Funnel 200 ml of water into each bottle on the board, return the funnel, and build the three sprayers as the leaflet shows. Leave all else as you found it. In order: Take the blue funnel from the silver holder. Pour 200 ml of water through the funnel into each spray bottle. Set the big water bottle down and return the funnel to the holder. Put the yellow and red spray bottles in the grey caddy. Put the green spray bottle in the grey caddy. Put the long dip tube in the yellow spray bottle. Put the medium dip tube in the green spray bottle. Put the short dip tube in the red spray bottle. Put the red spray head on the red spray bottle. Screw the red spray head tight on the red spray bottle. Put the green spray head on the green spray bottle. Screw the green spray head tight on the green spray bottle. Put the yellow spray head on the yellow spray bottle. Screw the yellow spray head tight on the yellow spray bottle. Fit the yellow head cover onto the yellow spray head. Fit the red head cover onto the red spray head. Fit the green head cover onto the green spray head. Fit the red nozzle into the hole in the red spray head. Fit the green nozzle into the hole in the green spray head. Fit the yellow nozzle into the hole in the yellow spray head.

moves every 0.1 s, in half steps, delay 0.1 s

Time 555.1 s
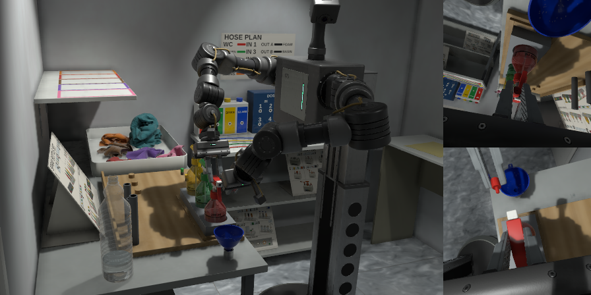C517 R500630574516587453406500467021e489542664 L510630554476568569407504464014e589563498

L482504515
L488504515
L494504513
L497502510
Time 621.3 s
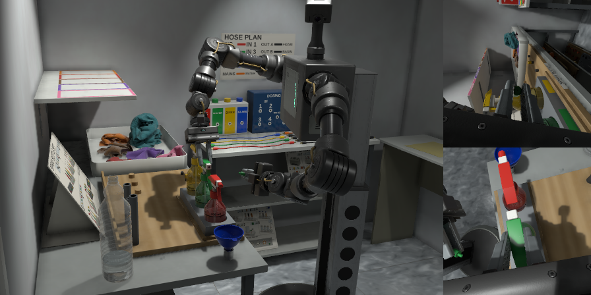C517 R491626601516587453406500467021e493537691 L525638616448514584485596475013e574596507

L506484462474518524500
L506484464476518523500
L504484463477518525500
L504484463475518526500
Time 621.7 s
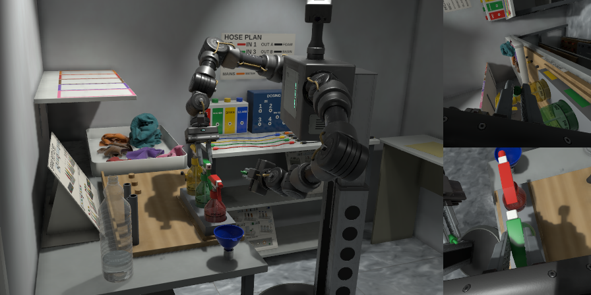C517 R491626601516587453406500467021e493537691 L526635608456521587466586463013e578584502

L506484462475518526500
L506484462476518523500
L505484460476518523500
L505486460475518526500
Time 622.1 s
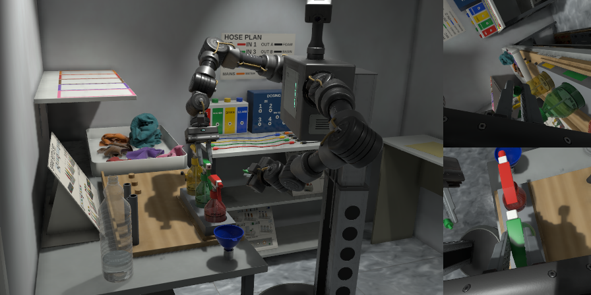C517 R491626601516587453406500467021e493537691 L527631599463530588445569453013e585571499

L505486460475518526500
L503486461476518523500
L497484461476518523500
L490484465476518521500
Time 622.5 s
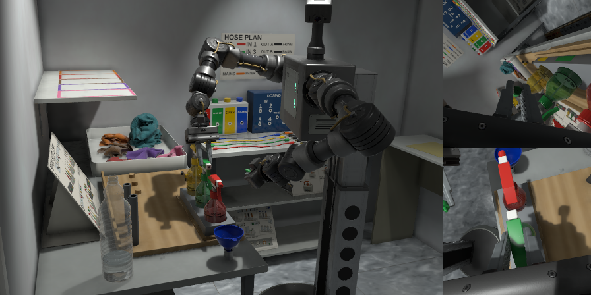C517 R491626601516587453406500467021e493537691 L528629592468538587430552451013e590566498

L477482472474518522500
L466480476473518520500
L453478481471518519500
L442478486470518517500
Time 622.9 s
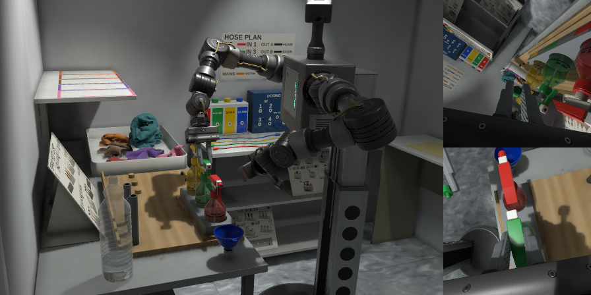C517 R491626601516587453406500467021e493537691 L523625586472549583417532453013e592562498

L435478491470518517500
L432480492470518517500
L432482494471516514500
L437486495475514513500
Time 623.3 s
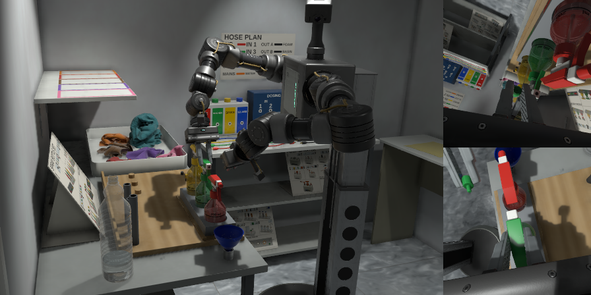C517 R491626601516587453406500467021e493537691 L508620584476564573409510461013e577566499

L446494498481512511500e436502510
L456502501486510507500
L466512506491506505500
L474518509494502502500
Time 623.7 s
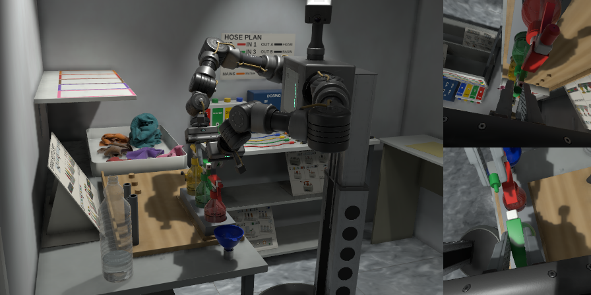C517 R491626601516587453406500467021e493538691 L499621584477570568406501467013e566567501

L481522511
L487522511
L493520511
L496514508
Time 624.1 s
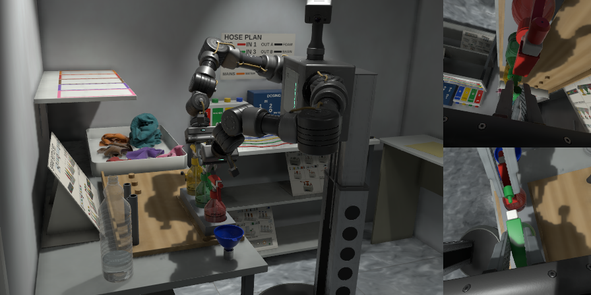C517 R491626601516587453406500467021e493538691 L495624586477571567406500467013e562569502

L498508505
L499504503
L501502502
hold
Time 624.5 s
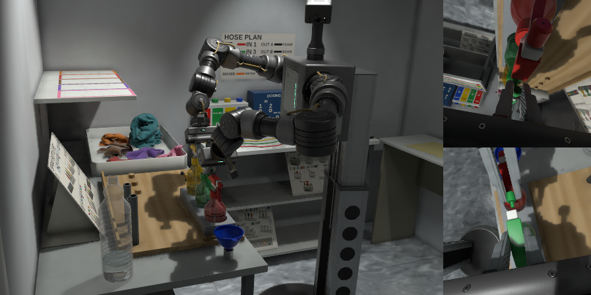C517 R491626601516587453406500467021e493538691 L495626587477571567406500467013e561570503

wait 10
L501500502
L501502504
L504502505
hold
L501500504
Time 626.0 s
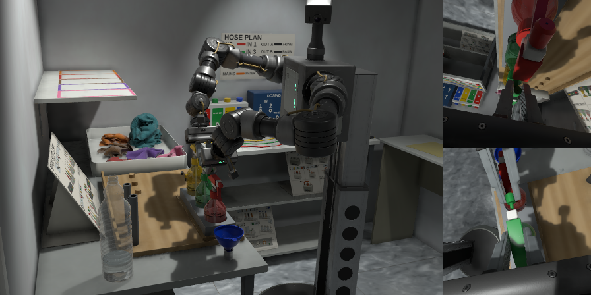C517 R491626601516587453406500467021e493538691 L495626587477571567406500467013e561570503

L500500506
L498500507
L498500507
L498500505
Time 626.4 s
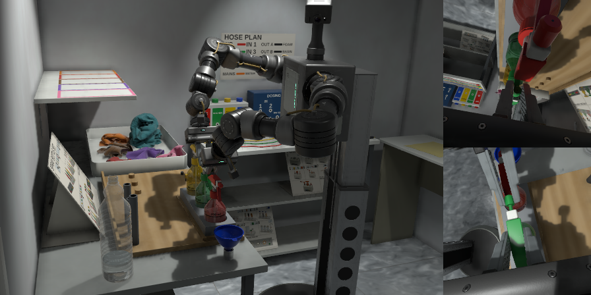C517 R491626601516587453406500467021e493538691 L495627588477571567406500467013e560570503

L498500507
L499500509
L500500511
R500500500 L500500500500500500500
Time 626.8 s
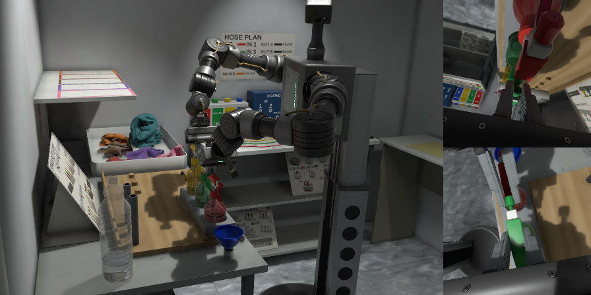C517 R491626602516587453406500467021e493538691 L495627589477571566406500467013e559570503

R500500500 L500500500
hold
hold
hold
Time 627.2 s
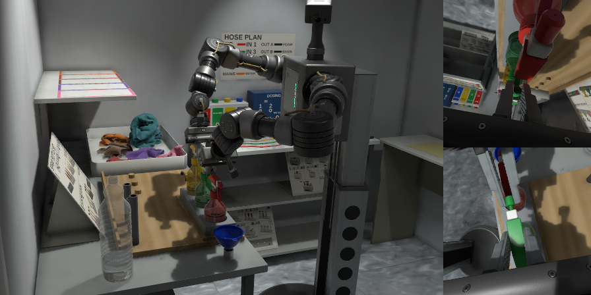C517 R490626602516587453406500467021e493538691 L495627589477571566406500467013e559570503

hold
hold
hold
hold
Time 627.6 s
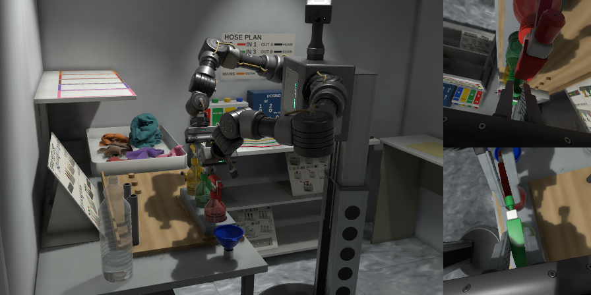C517 R490626602516587453406500467021e493538691 L495627589477571566406500467013e559570503

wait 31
L503500501
L501498502
hold
L499496504
L498498507
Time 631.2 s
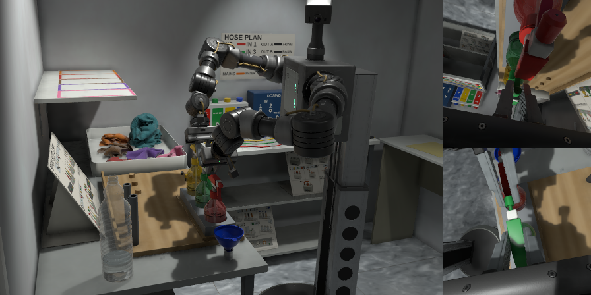C517 R490626602516587453406500467021e493538691 L495626589477571566406500467013e559570503

hold
L498500507
L498500507
L497500510
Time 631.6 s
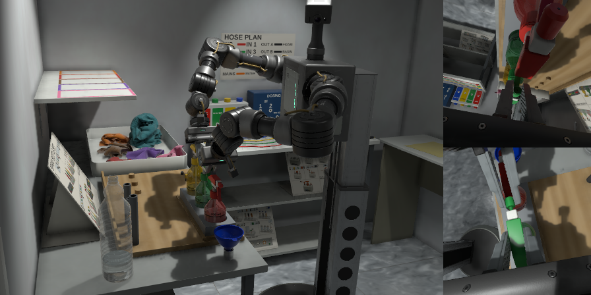C517 R490626602516587453406500467021e493538691 L495626589477571566406500466014e559570504

L497500510
L497500510
L497500510
R500500500 L500500500
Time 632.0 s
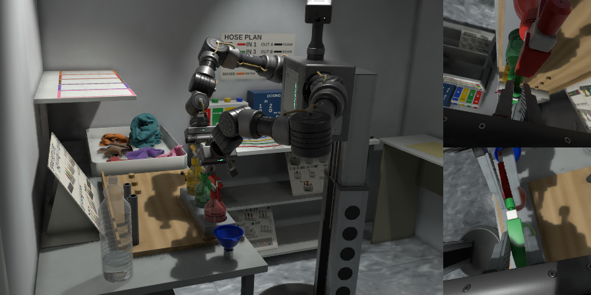C517 R490626602516587453406500467021e493538692 L495626590477571566406500466014e558570504

hold
hold
hold
hold
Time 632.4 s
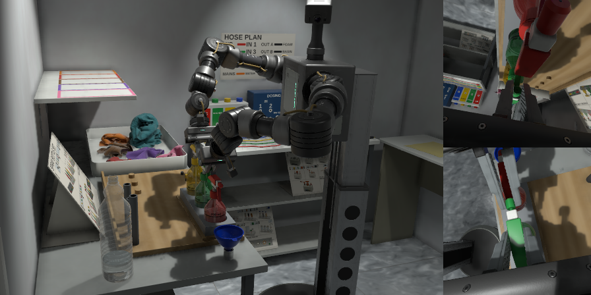C517 R490626602516587453406500467021e493538691 L495626590477571567406500467014e558571504

hold
hold
hold
hold
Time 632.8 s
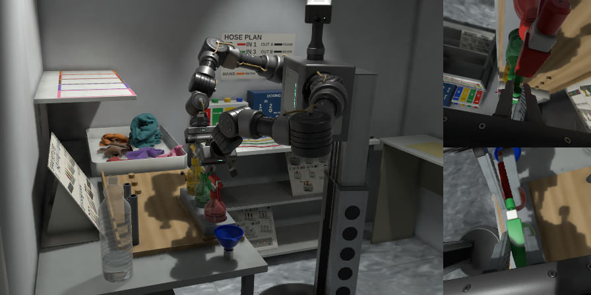C517 R490626602516587453406500467021e493538691 L495626590477571567406500467014e558571504

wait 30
L501500502
hold
R502500499 L501500504
L499500504
R501500497
R501500496 L498502507
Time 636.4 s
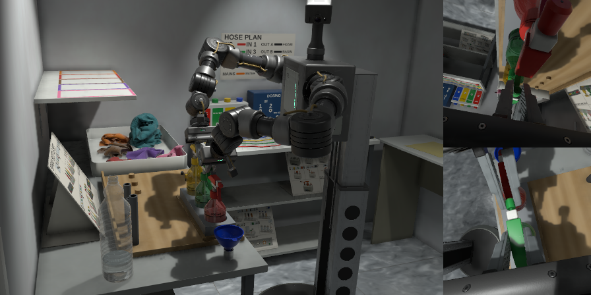C517 R490626602516587453406500467021e493538691 L495626590477571566406500466014e558571504

R502500495
L499502509
R504500492
L497500510
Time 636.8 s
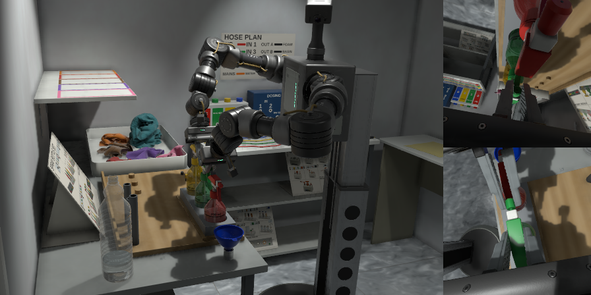C517 R490626602516587453406500467021e493538691 L495626590476571566406500466014e558571504

L497500510
R503500490 L497500510503502501500
L497500510
R503500490
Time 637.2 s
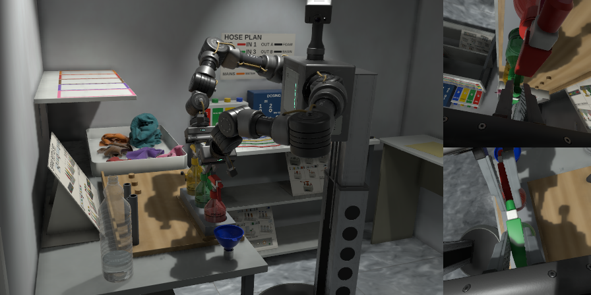C517 R490626602516587453406500467021e493537691 L494626590477571566406500467014e558571504

R503500490 L499500509
R503500490 L500500511
R505500490
L498500513
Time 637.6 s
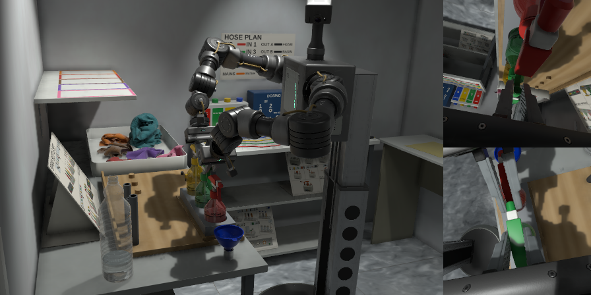C517 R490626601516587454406500467021e493538690 L494626591476571566406500466014e558571504

R504500488
hold
hold
hold
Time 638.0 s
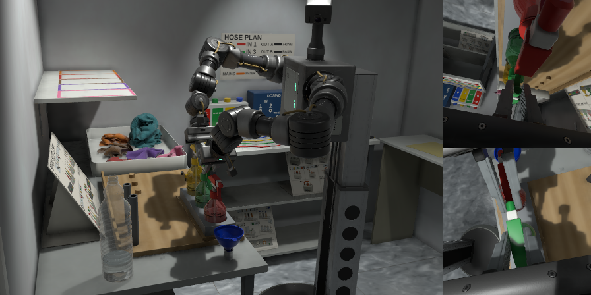C517 R490626601516587454406500467021e493537690 L494626591476571566406500466014e557571504

hold
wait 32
R505500490 L498500511
L499500509
R504500492 L498502507
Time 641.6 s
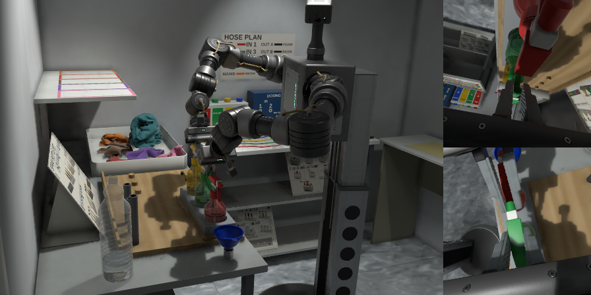C517 R490626601516587454406500467021e493537690 L494626591477571566406500467014e557571504

R502500495
L499502504
R501500497 L501502502
L502502499
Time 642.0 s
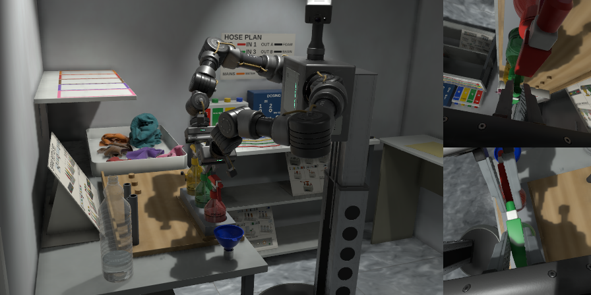C517 R490626601516587454406500467021e493537690 L494626591477571567406500467014e558571504

R500500500 L501502497
hold
L501502497
hold
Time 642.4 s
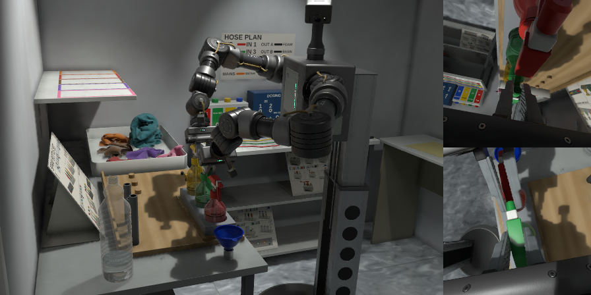C517 R491626601516587453406500467021e493538690 L494626590477570567406500467014e558571504

hold
hold
hold
hold
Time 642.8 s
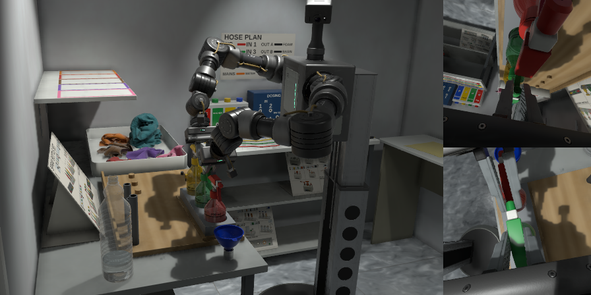C517 R491626601516587453406500467021e493538690 L494626590477570567406500467014e558571504

hold
hold
hold
hold
hold
hold
hold
hold
R500500500
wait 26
L500500500500500500500
hold
hold
hold
hold
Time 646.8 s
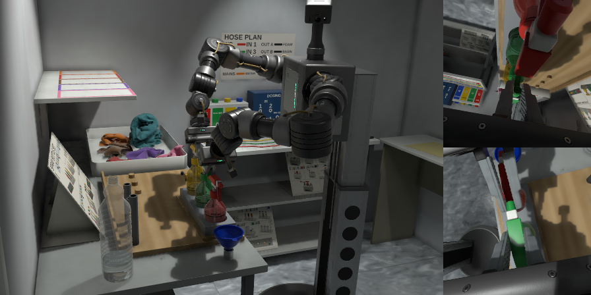C517 R491626601516587453406500467021e493538691 L494626590476570567406500467014e558571504

hold
L500500500
hold
R500500500500500500521 L500500500500500500523
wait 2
R500500500
hold
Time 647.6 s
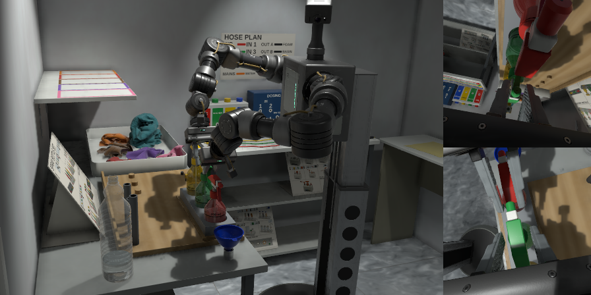C517 R490626601516587453406500467042e493538690 L494626590477570567406500467036e558571504

hold
hold
hold
hold
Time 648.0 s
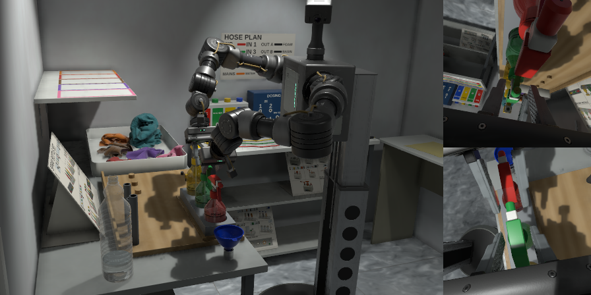C517 R490626601516587453406500467042e493538690 L494626590476570567406500467037e558571504

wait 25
L502498499
R500498500 L503496497497500499500
R501496502 L504492492
R501494502 L505488490
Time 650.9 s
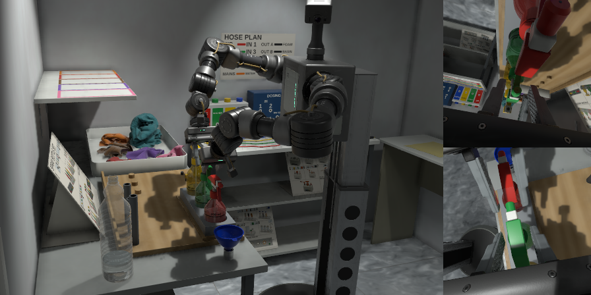C517 R490625601516587453406500467042e493537691 L495625590477571567406500467037e559570504

R499490504 L507482485
R499488503 L513478483502498499500
R499486503 L525476481506496498500
R500486500 L535476479509494495500
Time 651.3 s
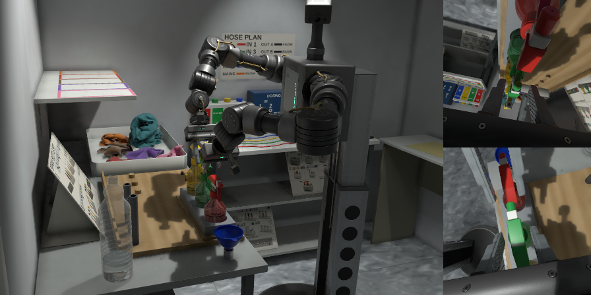C517 R490624602516587453406500467042e493536691 L497622587476570567406501466037e562569502

R500486500 L548480481510492492500
R500488500 L556486484514488491500
R501488502 L559496492519484487500
R501486504 L559506498522484484500
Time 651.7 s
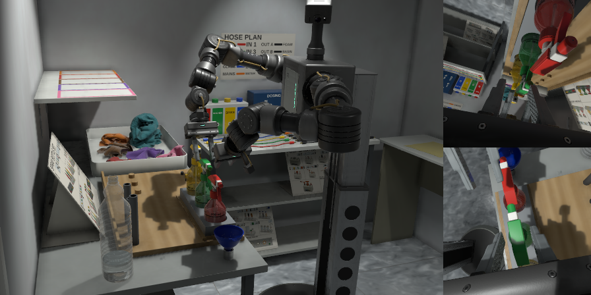C517 R490621602516587453406500467042e494534692 L508619583475565572410511458037e578565499

R501486504 L555514506524482483500
R499486503 L553518511526482482500
R501488502 L548520515526482482500
R499486503 L544524516528480482500
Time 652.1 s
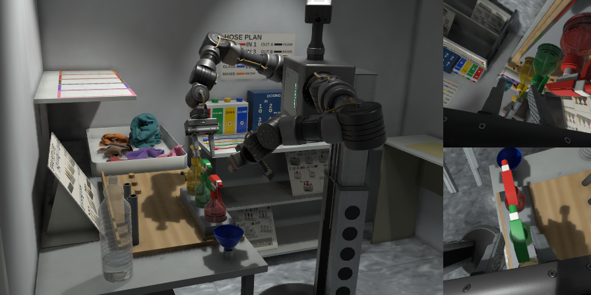C517 R490618602516587453406500467042e494533692 L517621584473556578417527452037e587563498

R499486503 L540524518527480480500
R499486503 L536524519527480480500
R499486503 L527522522527480480500
R499486503 L520524527524480479500
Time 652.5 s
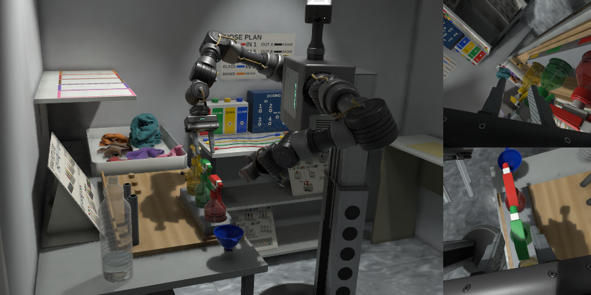C517 R490615603516587453406500467042e494531693 L526627589468544584431550448037e593563498

R501488502 L513522531524482477500
R501488502 L508520535523482475500
R499488504 L501518538523482475500
R498488505 L496516542523482475500
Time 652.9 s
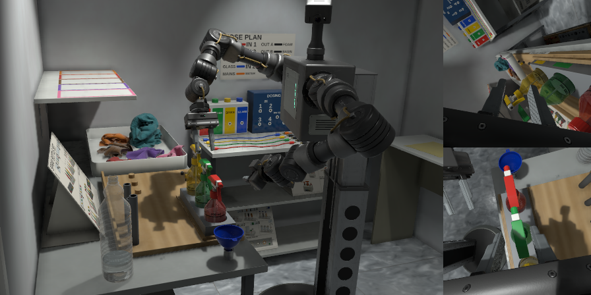C517 R490613603516587453406500467042e495529694 L527631596464535586448569450037e589568498

R498492507 L494516542523482475500
R496492508 L494516542520482474500
R497494510 L496516542520482474500
R495496510 L496516542521482476500
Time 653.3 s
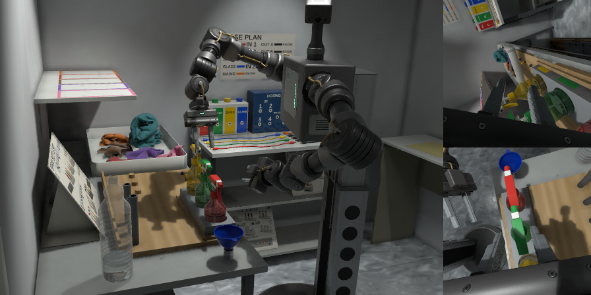C517 R489611604516587453406500467042e495528695 L526634603459530586465582455037e584575499

R496498512 L495516540523482475500e467548514
R496498512 L494514538523482475500
R496498512 L494516538520482474500
R496498514 L497518539520482474500
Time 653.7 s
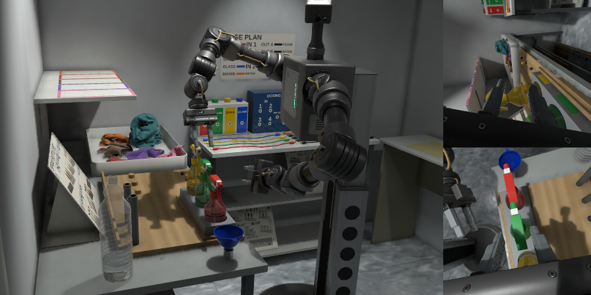C517 R489611606516587453406500467042e494527697 L525637611453524585486593466037e577585502

R496498514 L498516541521482476500
R496500514 L498516541521480476500
R496500514 L496516542522480473500
R496500512 L494514538521482476500
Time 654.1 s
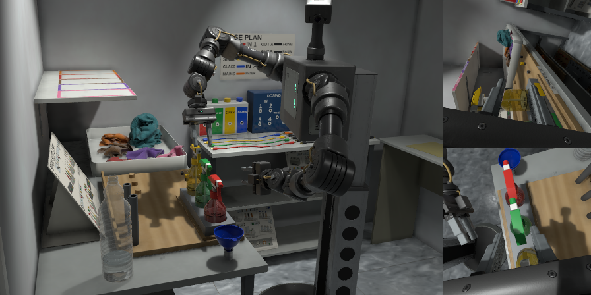C517 R488611609516587453406500467042e494527700 L524641620445520581510598483037e572600508

R496498508 L495510523514490485500
L499504509504496494500
hold
R502500499
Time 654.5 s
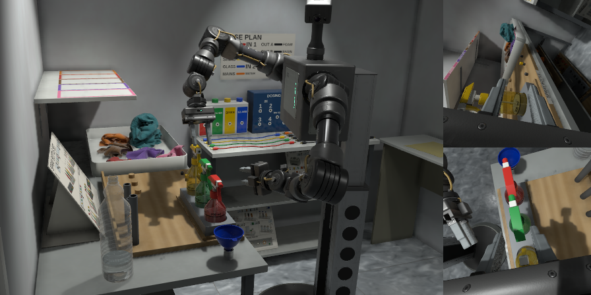C517 R487610610516587453406500467042e493527701 L524642623443519580517598489037e571604511

hold
L499500503500500500500
R498500505 L495504515507494491500
R497500510 L491510529514488480500e481540526
R496500514 L486512539519484474500
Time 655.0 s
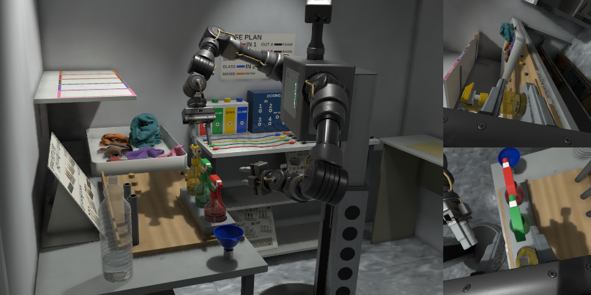C517 R487610610516587453406500467042e493527701 L523643624442519579519598491037e571606512

R495498515 L481510543520482472500
R495498515 L480508545519482470500
R496498514 L478508546517482471500
R498498511 L477506544518484472500
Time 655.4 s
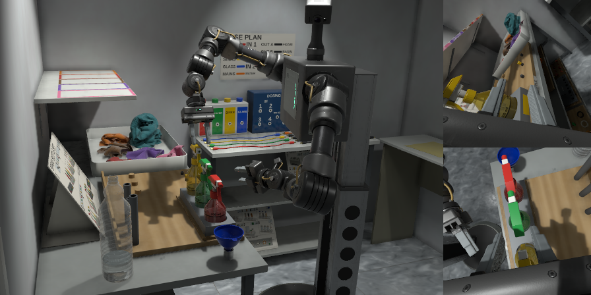C517 R486610613516587453406500467042e493526704 L520645633437520575538592507037e567617520

R496498512 L477504544517484471500
R496500512 L477504544517482471500
R496498514 L476504547519482470500
R496498514 L476506547519484470500e474538558
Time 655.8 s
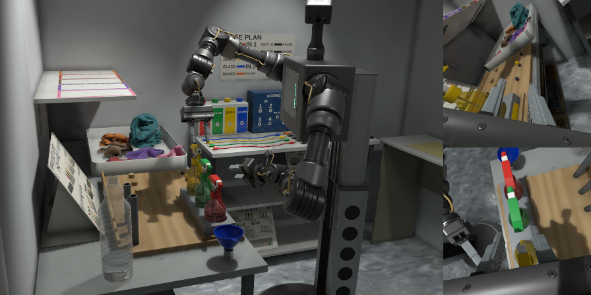C517 R485610616516587453406500467042e493526706 L515646642433524570554581524037e562627530

R496498514 L475504545517484471500e470532559
R496498512 L475504543517482471500e474532560
R496498512 L477504544517482471500e478532563
R496498512 L480504545517484471500
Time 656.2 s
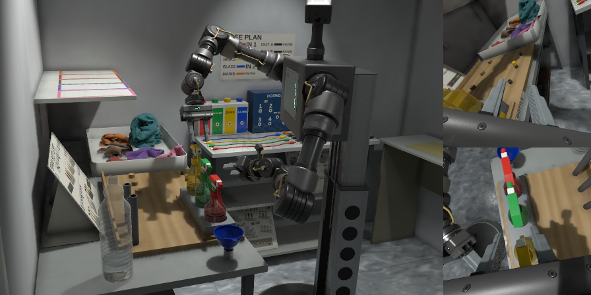C517 R485610618516587453406500467042e493525708 L510647651430529565565564541037e557634542

R496498512 L477504544518482472500
R496500514 L472506542515482471500
R498500513 L470508542513480472500
R496500514 L463508539511478471500
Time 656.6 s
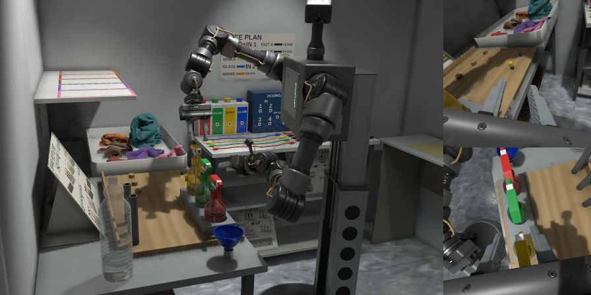C517 R484609621516587453406500467042e492525711 L505648660429536561570544556037e553640555

R495498515497500499500 L460510537509478471500
R495500515 L454510531507476472500
R496502512500500500500 L452514527503476471500e461500565
R498502511 L449514529503474471500e461496565
